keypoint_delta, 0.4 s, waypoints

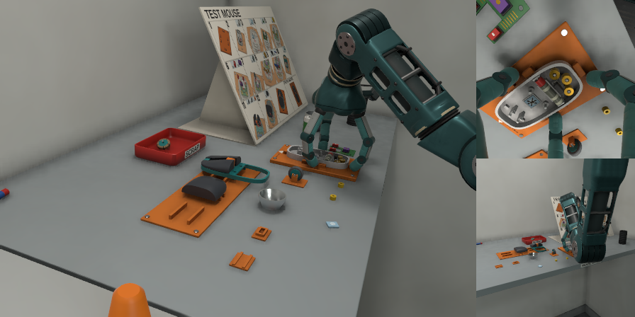R 197 283 743, 0 100 0, 0 0 -100, 79, tips 0 -58 153, 43 25 152, -32 18 153. Base. Camera 307, 3 38 93, 100 -8 0

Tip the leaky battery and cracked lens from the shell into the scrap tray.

R500500500500500474500500527t500510500i492495500m509495500
